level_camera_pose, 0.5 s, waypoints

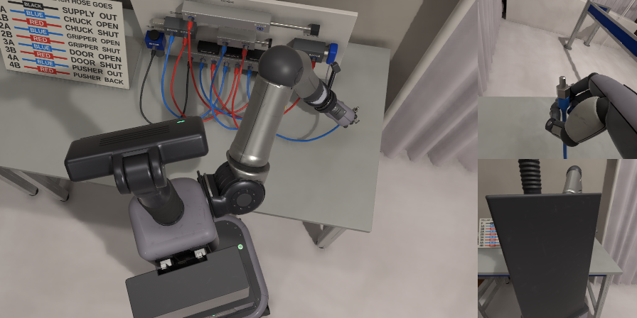R 288 1340 554, 32 90 30, 68 0 -74, 0, tips 13 36 91, 16 43 92, 5 38 53, -9 36 47. Base. Camera 2281, -2 95 30, 100 2 0
R572835388532590530568500426000t500500500i500500500m500500500r500500500 B500500500

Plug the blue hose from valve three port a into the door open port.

R582853383536590525556500417000t504514491i503488491
